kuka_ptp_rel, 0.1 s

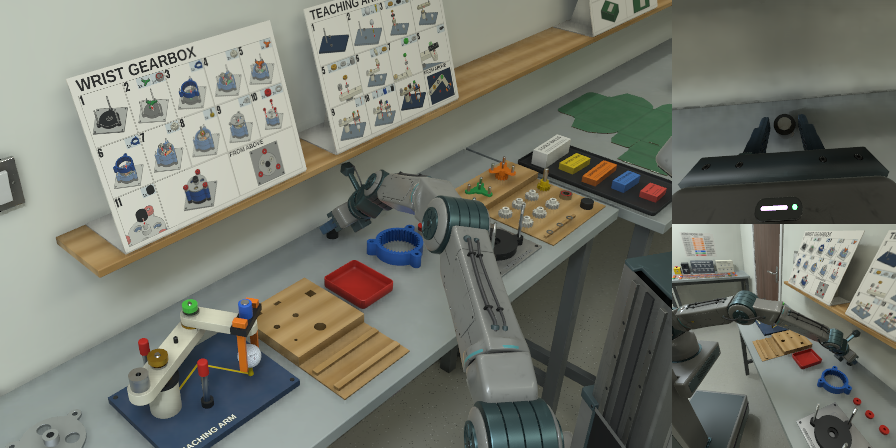R joints 100 66 17 50 21 30 -54, 105 -828 33, 36 -61 -71, -86 -51 0, 40. Torso joints 431. Base. Camera 473 632 989, -21 -82 -54, -97 25 0

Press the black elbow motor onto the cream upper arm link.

GRIP(0.2)
